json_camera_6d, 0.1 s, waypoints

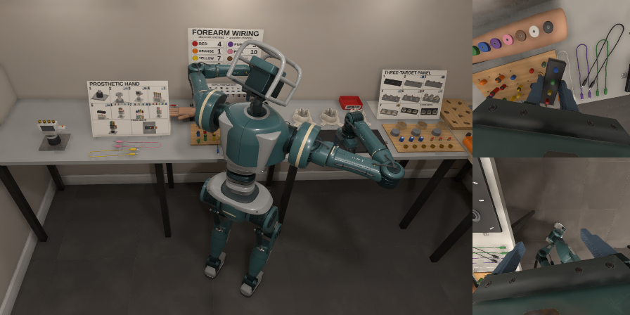R 486 -15 1615, -6 71 70, 30 69 -66, 110. L 83 -301 1924, -6 71 71, 92 31 -24, 30. Base. Camera 2120, 6 -71 -71
{"right": {"position": [0.486, -0.015, 1.615], "rotation": [0.953, -0.167, 0.252, 0.295, 0.688, -0.663], "gripper": 0.110}, "left": {"position": [0.083, -0.301, 1.924], "rotation": [0.391, -0.635, 0.667, 0.919, 0.315, -0.239], "gripper": 0.030}, "base": [0.000, 0.000, 0.000]}

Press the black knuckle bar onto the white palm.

{"right": {"position": [0.486, -0.014, 1.615], "rotation": [0.953, -0.167, 0.251, 0.295, 0.688, -0.663], "gripper": 0.110}, "left": {"position": [-0.035, -0.313, 1.884], "rotation": [0.072, -0.700, 0.710, 0.995, 0.095, -0.007], "gripper": 0.000}, "base": [0.000, 0.000, 0.000]}
